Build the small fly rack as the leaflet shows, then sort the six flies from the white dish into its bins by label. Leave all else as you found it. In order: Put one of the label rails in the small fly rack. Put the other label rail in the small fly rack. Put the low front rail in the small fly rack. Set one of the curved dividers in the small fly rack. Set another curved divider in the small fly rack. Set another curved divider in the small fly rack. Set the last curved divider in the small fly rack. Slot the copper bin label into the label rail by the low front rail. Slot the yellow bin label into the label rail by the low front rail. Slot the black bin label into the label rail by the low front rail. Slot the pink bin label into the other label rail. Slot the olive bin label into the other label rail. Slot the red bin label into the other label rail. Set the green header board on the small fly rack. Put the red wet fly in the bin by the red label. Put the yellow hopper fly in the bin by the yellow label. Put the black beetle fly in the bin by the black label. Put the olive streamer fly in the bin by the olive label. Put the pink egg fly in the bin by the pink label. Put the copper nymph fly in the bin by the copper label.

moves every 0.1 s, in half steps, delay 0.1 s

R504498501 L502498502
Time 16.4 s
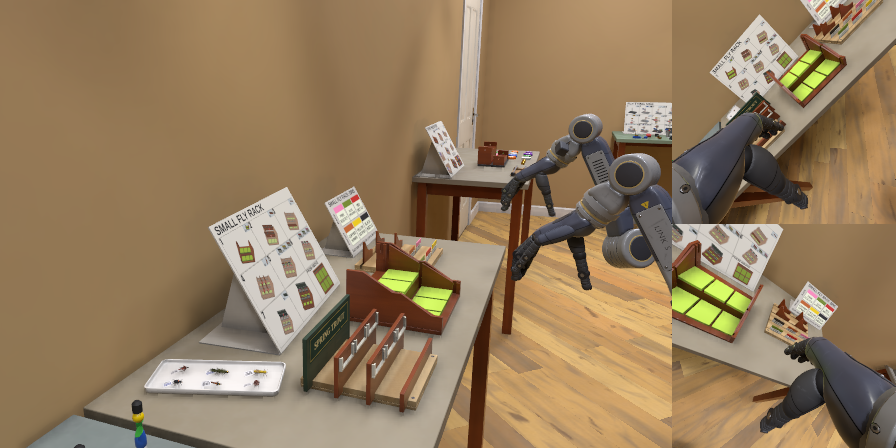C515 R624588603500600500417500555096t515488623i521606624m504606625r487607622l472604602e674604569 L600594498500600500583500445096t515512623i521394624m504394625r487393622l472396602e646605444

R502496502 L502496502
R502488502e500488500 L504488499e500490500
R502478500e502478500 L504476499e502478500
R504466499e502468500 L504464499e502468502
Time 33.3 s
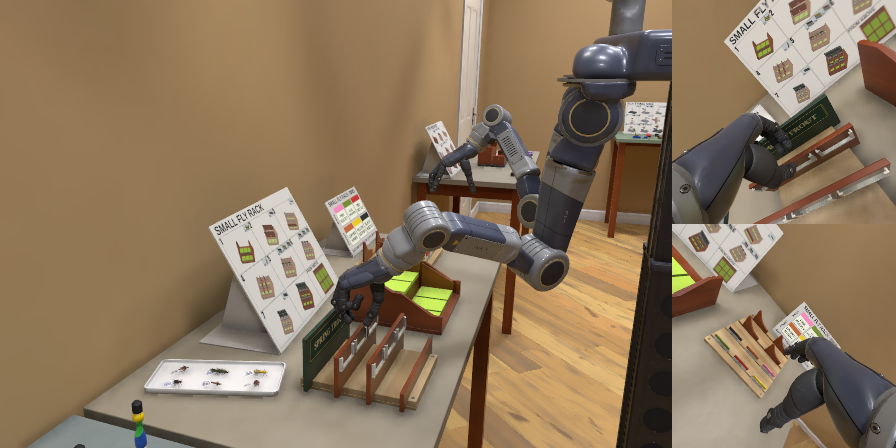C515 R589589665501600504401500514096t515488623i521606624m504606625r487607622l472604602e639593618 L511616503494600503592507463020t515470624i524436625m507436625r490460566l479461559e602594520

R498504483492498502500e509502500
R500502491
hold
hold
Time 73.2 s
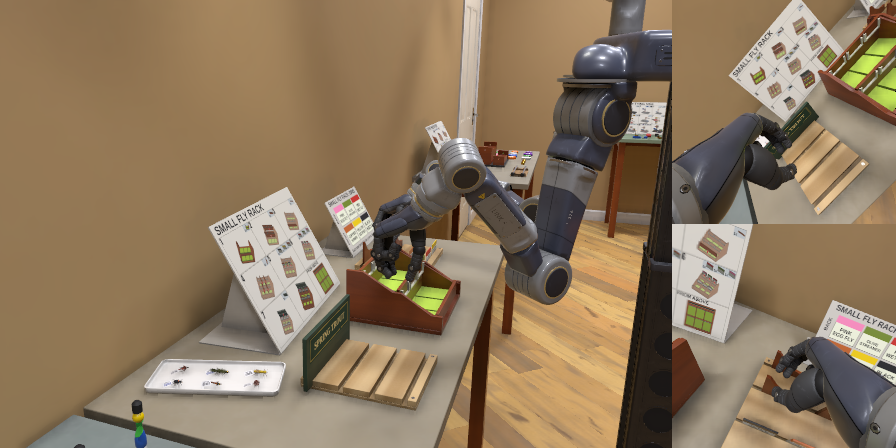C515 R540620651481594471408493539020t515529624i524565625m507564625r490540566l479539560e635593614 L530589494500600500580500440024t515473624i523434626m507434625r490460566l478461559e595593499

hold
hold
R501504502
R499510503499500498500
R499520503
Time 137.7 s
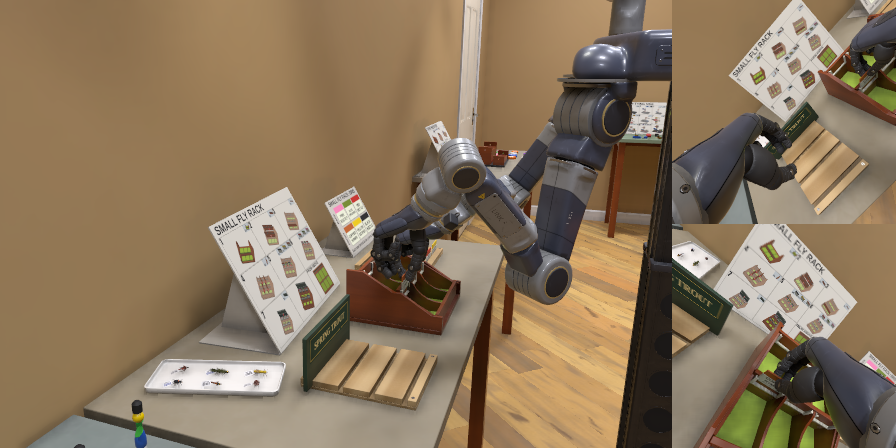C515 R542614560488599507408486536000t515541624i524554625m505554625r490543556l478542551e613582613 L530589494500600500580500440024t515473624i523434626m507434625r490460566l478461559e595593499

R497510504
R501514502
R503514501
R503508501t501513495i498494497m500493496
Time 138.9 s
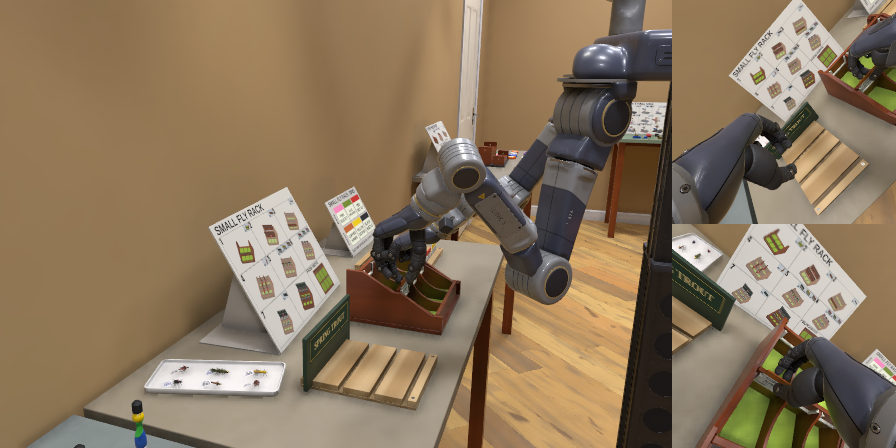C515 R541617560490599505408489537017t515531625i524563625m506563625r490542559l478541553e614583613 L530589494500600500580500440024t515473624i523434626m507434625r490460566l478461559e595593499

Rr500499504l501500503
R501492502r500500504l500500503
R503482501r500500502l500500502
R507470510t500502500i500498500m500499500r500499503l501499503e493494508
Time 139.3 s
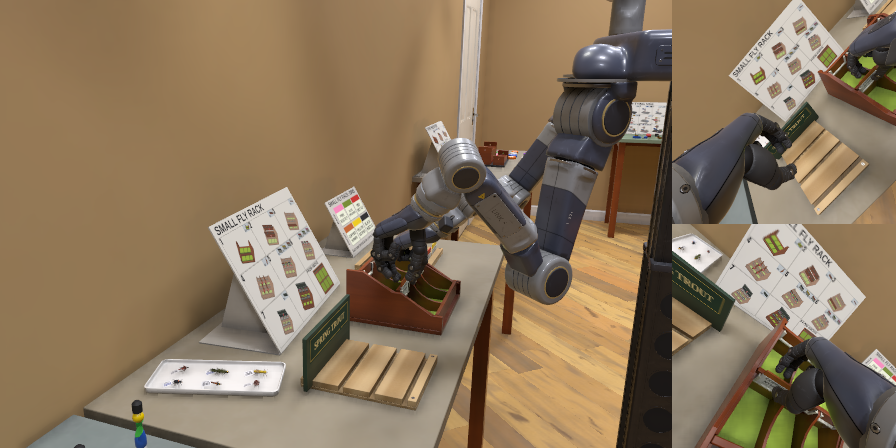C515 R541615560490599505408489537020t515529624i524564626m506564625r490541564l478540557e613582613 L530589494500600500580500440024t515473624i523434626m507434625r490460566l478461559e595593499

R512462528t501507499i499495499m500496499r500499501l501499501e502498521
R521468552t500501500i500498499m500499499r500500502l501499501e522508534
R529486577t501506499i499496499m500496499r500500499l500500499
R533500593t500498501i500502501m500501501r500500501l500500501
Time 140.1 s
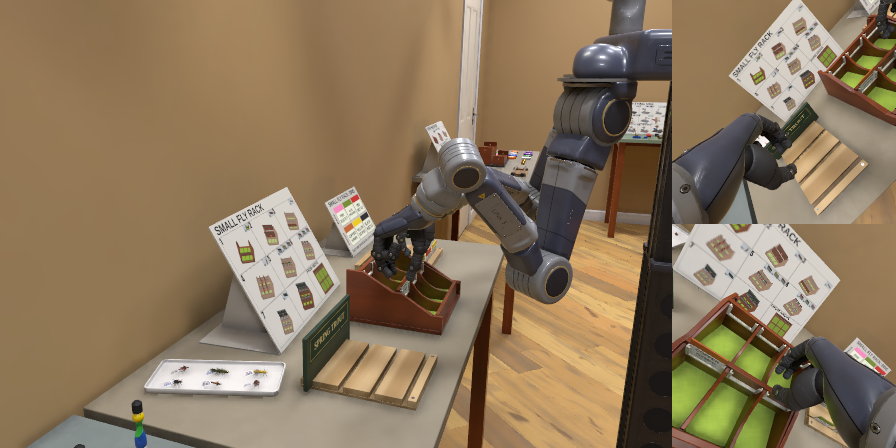C515 R551611590491599504407490537015t515532624i523562626m506562626r490540566l479539560e634590625 L530589494500600500580500440024t515473624i523434626m507434625r490460566l478461559e595593499

R536510599500502500500
R535510597
R535508592
R534506595
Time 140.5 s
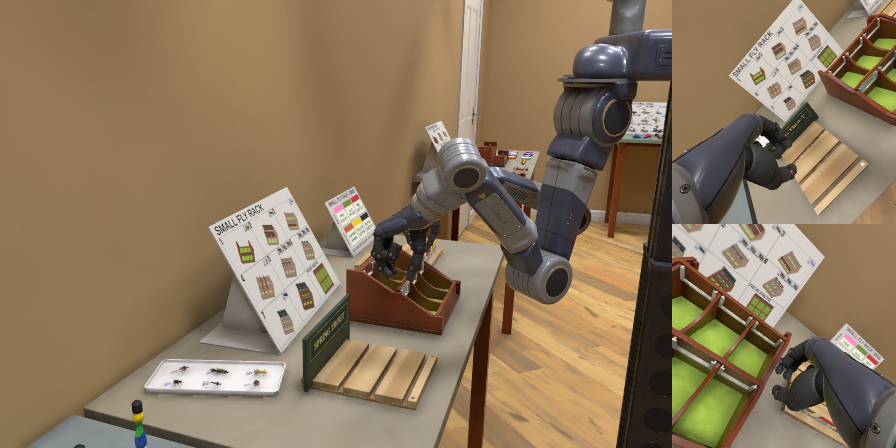C515 R558613611491600504408490537016t515531624i523562626m506562626r490540566l479539560e656595617 L530589494500600500580500440024t515473624i523434626m507434625r490460566l478461559e595593499

R534506600501500497500
R534508600
R534510600500500500500
R534510600
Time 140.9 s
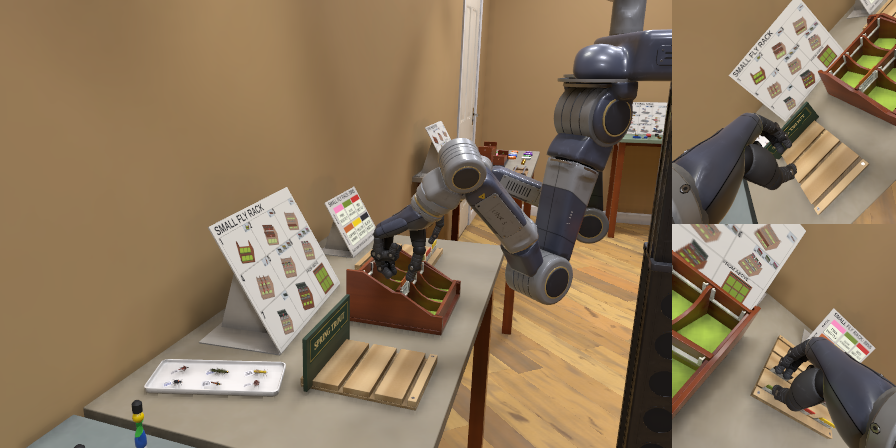C515 R566615635492600503408491537016t515531624i523562626m506562626r490540566l479539560e661596599 L530589494500600500580500440024t515473624i523434626m507434625r490460566l478461559e595593499

R536508599
R535508597
R533510598499500498500
R533512598
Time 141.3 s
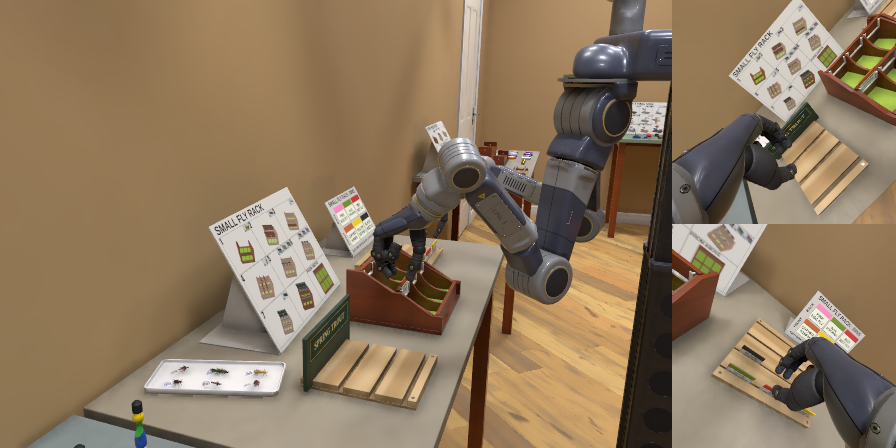C515 R572617654492600503408491537016t515531624i523562626m506562626r490540566l479539560e661596603 L530589494500600500580500440024t515473624i523434626m507434625r490460566l478461559e595593499

R535512597e509494561
R533516584
R528526567
R518534543
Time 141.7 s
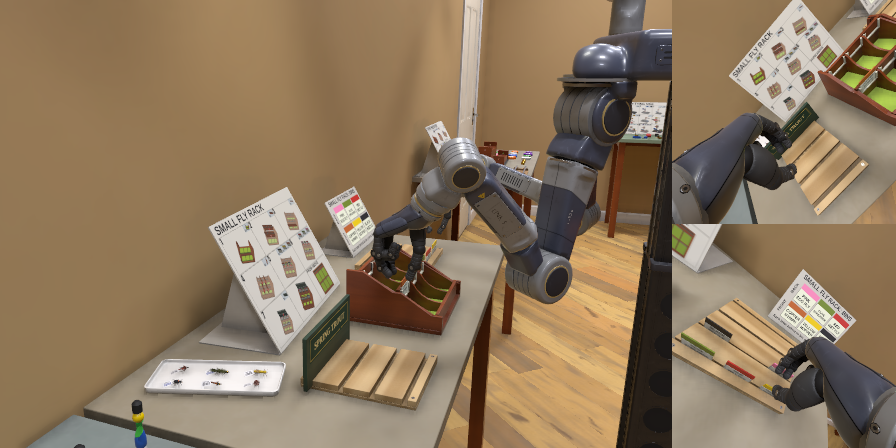C515 R579622675493600502407492537016t515531624i523562626m506562626r490540566l479539560e662595617 L530589494500600500580500440024t515473624i523434626m507434625r490460566l478461559e595593499

R507532519
R502522504
R501510497
hold
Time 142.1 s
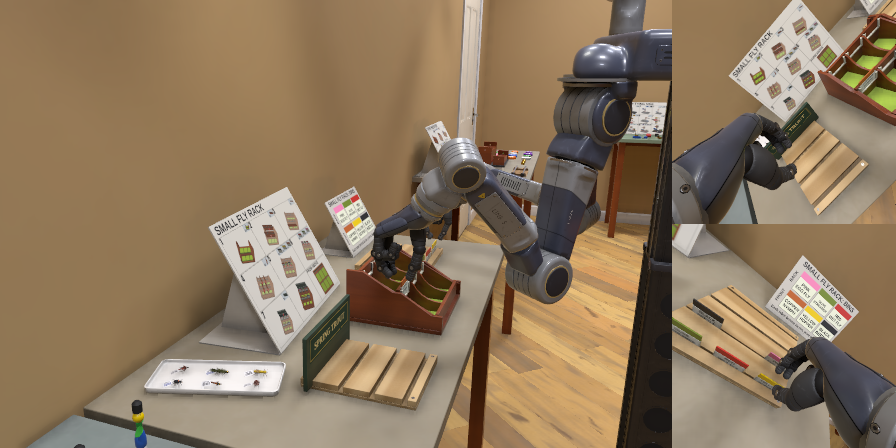C515 R580627678493600503408492537016t515531624i523562626m506562626r490540566l479539560e662595617 L530589494500600500580500440024t515473624i523434626m507434625r490460566l478461559e595593499

hold
hold
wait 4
R499508498499500498500
R497516499
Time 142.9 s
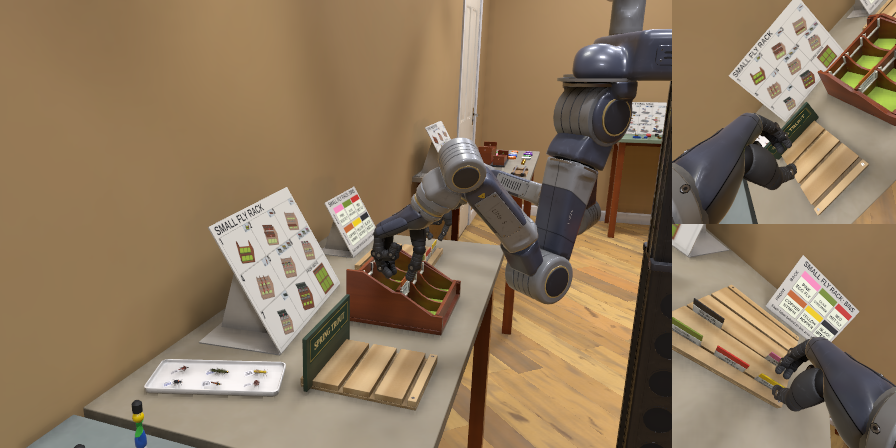C515 R580628678493600502408493537016t515531624i523562626m506562626r490540566l479539560e662595616 L530589494500600500580500440024t515473624i523434626m507434625r490460566l478461559e595593499

R496520500
R497520499502500499500t500505500i500495500m500495500
R499512498i500494500
R502506499t500505500i500494500m500494500
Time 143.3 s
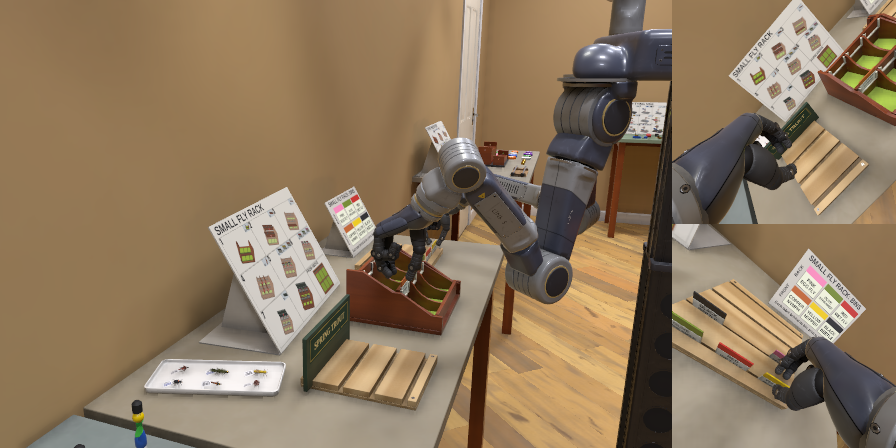C515 R579632678494600503407493537009t515535625i524559626m506559626r490540566l479539560e662595616 L530589494500600500580500440024t515473624i523434626m507434625r490460566l478461559e595593499

Rt500505500i500493500m500494500
Rt500505500i500494500m500494500
Rt500505500i500495499m500495499
Rt500503499m500498499
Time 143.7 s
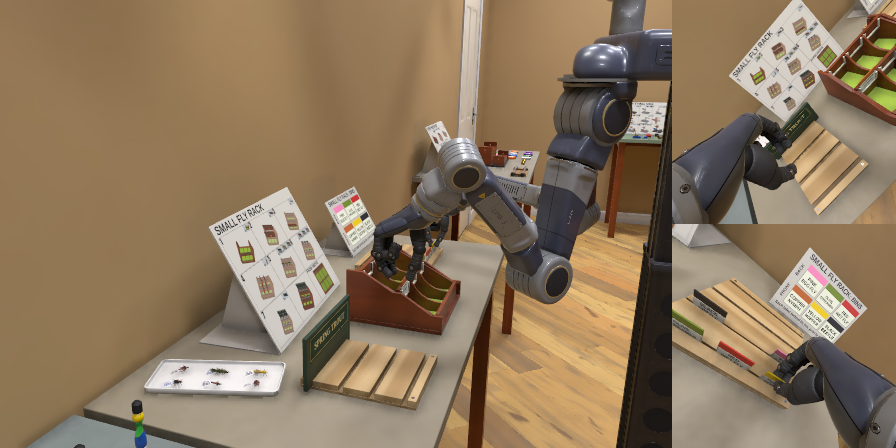C515 R579632678494600503407493537000t515538625i524553626m506553626r490540566l479539560e662595616 L530589494500600500580500440024t515473624i523434626m507434625r490460566l478461559e595593499

Rt501510496i499494497m500496497r500500498l500500498
Rt501516493i498492497m500494496r500500497
R502496499t502518493i497491497m499492496l501500497
R503488501r500500497
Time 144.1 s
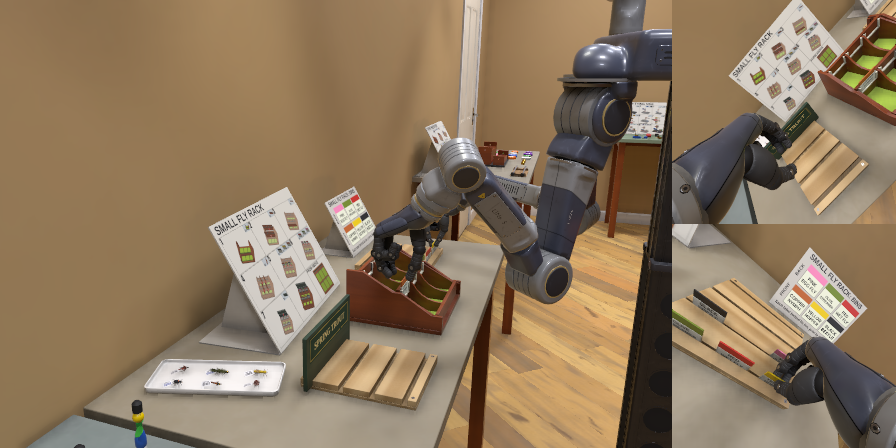C515 R579632678494600503407493537000t515540624i524552626m506553625r490540564l478539558e662595616 L530589494500600500580500440024t515473624i523434626m507434625r490460566l478461559e595593499

R503474501t502516494r500500497l501501497
R503454501i498491496m500493496r500500497
R502438495r500500497l500500498
R495434469r500501497l500500498
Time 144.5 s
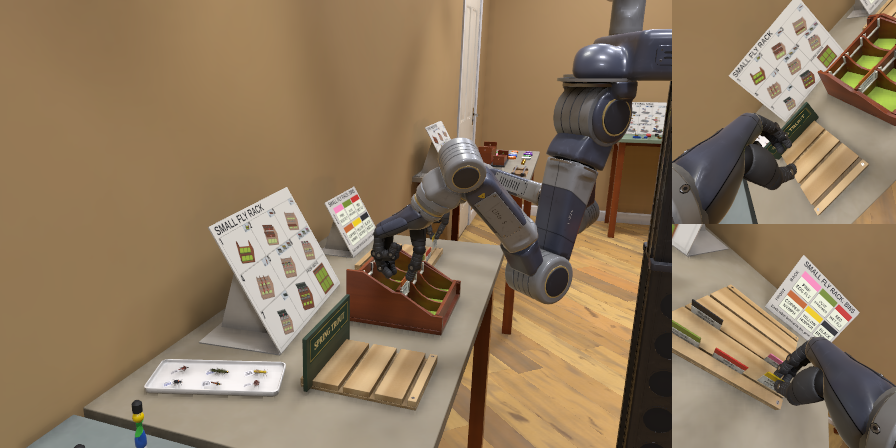C515 R579623677494600503407493537000t515540624i523552626m506552625r490540560l479540555e662595619 L530589494500600500580500440024t515473624i523434626m507434625r490460566l478461559e595593499

R487438441499500503500
R480454418r500501498l500501498
R473468406502500504500
R474476403
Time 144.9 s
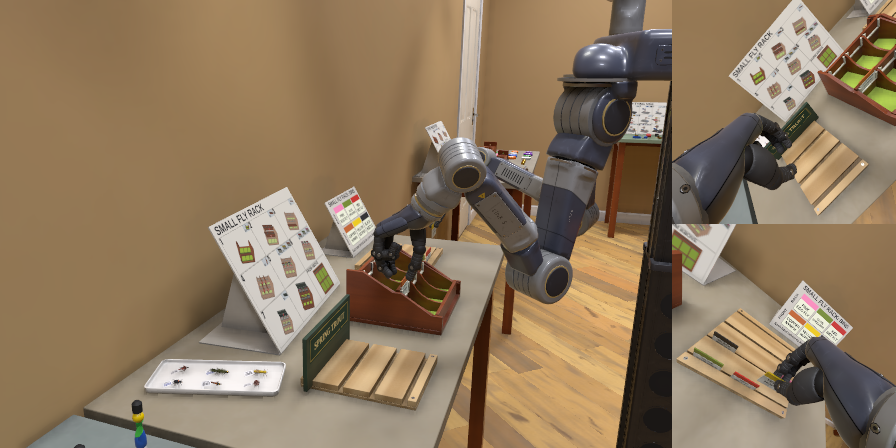C515 R575613664492600503408492537000t515540624i524552626m506552625r490541558l479540552e661596615 L530589494500600500580500440024t515473624i523434626m507434625r490460566l478461559e595593499

R475480405501500502500r499501499l500501499
R475484405500500504500
R475488405
R474490403502500504500r500501499
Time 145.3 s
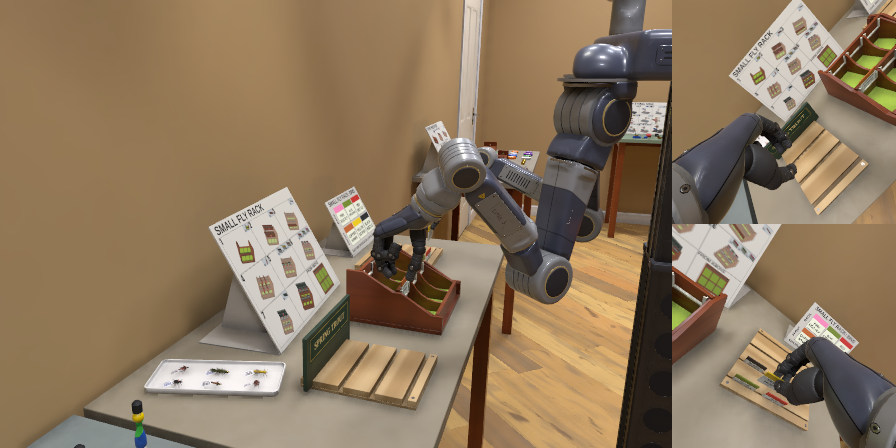C515 R569609642489599504408489538000t515540624i524552626m506552625r490542557l478542551e661596603 L530589494500600500580500440024t515473624i523434626m507434625r490460566l478461559e595593499

R474490403
R474486403500498504500
R474486403
R473486401501500502500e471498603
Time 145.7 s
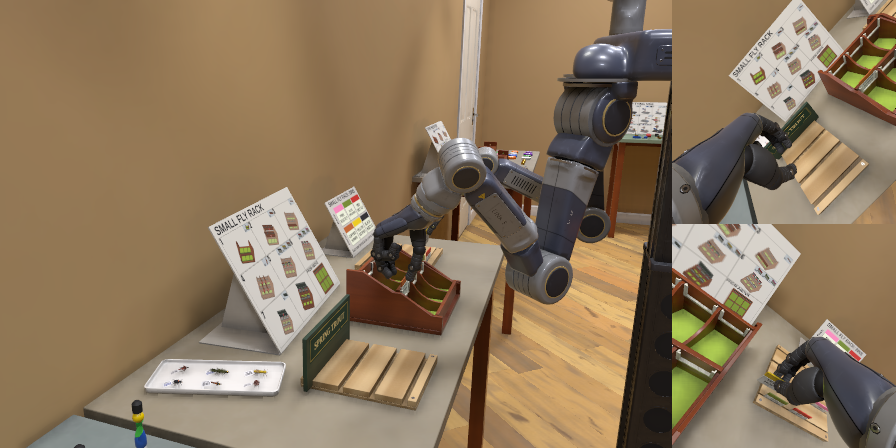C515 R562606618487599505408486537000t515540624i523552626m506552625r490542556l478542551e662596604 L530589494500600500580500440024t515473624i523434626m507434625r490460566l478461559e595593499

R472488404502500504500e440490626
R472492407e416480598
R471490400499500503500e398476560
R473486397500500504500e394474526
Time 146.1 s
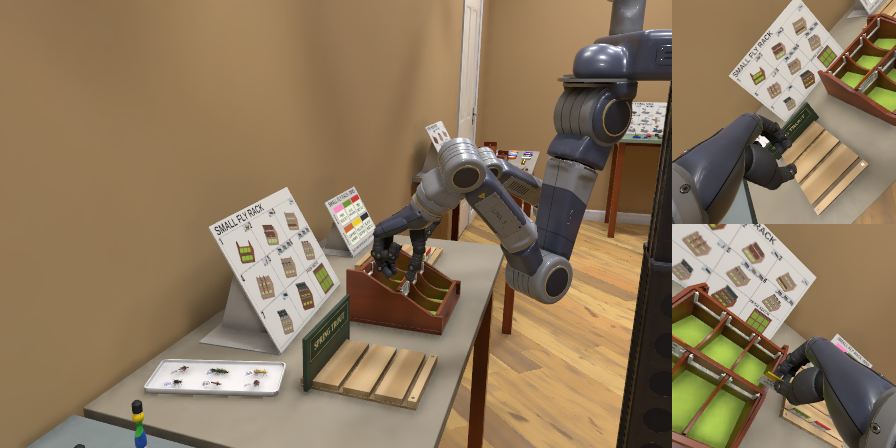C515 R556604599485599507408484536000t515540624i523552626m506552625r490542556l478542551e650594622 L530589495500600500580500440024t515473624i523434626m507434625r490460566l478461559e595593499

R476490398500500504500e401474500
R481502411e424478483
R487516432499500503500e451486480
R495526464
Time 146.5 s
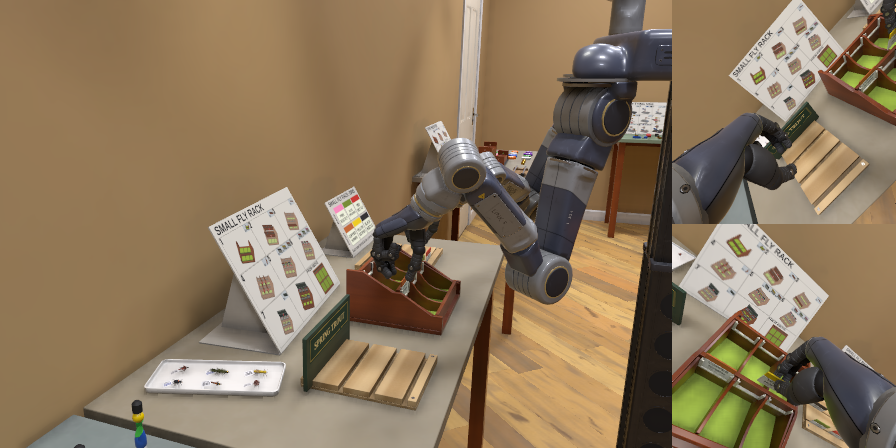C515 R550604579483598508409481537000t515540624i523552626m506552625r490542556l478542551e629588624 L530589494500600500580500440024t515473624i523434626m507434625r490460566l478461559e595593499

R500526491
R503516501
hold
hold
